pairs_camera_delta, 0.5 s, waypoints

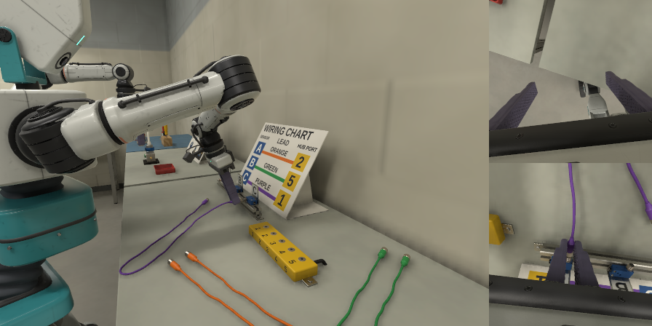R -32 118 871, 33 88 33, -39 -19 90, 13. L -448 -89 1063, 3 97 23, 77 13 -62, 128. Base. Camera 363, -2 -97 -23

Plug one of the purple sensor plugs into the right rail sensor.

R: position x=+5 y=+0 z=+2 rotation rx=-0.1 ry=+0.0 rz=+0.0 grip=-13 | L: position x=+1 y=+0 z=+1 rotation rx=+0.0 ry=+0.0 rz=+0.1 | base forward=+0 left=+0 turn_left=+0.0
